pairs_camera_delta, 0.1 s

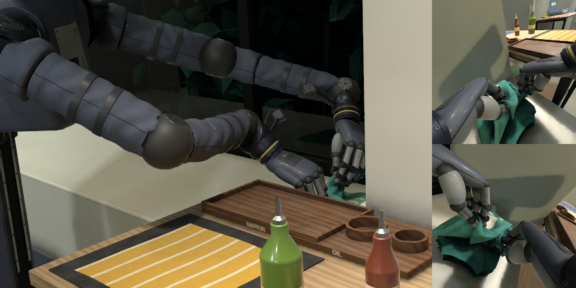R 207 127 1500, 32 88 35, 75 -1 -66, 0, tips 14 49 121, 22 57 126, 4 52 124, -13 49 122, -27 51 109. L 262 74 1545, -32 95 -2, -38 -11 92, 0, tips 17 -46 123, 21 -59 127, 4 -54 125, -12 -50 122, -28 -51 110. Base. Camera 652, -7 -96 -27

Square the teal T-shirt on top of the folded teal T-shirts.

R: position x=+2 y=-3 z=+7 rotation rx=+1.2 ry=-1.3 rz=-1.2 thumb thumb_x=+4 thumb_y=+24 thumb_z=-13 index index_x=-2 index_y=-22 index_z=-9 middle middle_x=+0 middle_y=-6 middle_z=-3 ring ring_x=+0 ring_y=+0 ring_z=+0 little little_x=+0 little_y=+0 little_z=+0 | L: position x=+1 y=-1 z=+0 rotation rx=-0.6 ry=+0.4 rz=+0.5 thumb thumb_x=+1 thumb_y=-10 thumb_z=-4 index index_x=+0 index_y=+12 index_z=-5 middle middle_x=+0 middle_y=+4 middle_z=-2 ring ring_x=+0 ring_y=-1 ring_z=+0 little little_x=+0 little_y=+0 little_z=+0 | base forward=+0 left=+0 turn_left=+0.0
